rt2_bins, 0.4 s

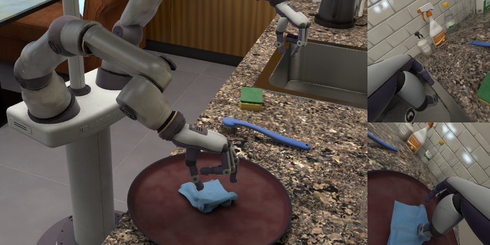R 739 -306 57, 31 0 -95, 79 55 26, 31, tips 16 13 137, 26 86 139, 6 36 98, -11 31 88. L 611 304 133, 6 -15 -99, -100 1 -6, 8, tips 17 -27 137, 24 -68 138, 5 -36 99, -11 -31 89. Camera 1149 -1034 694, -49 71 -51, 81 59 4

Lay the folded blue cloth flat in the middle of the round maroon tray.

0 102 110 140 110 148 127 186 128 128 128 128 128 128 128 128 128 128 128 128 128 128 128 128 128 128 235 128 128 128 128 128 128 128 128 128 128 128 128
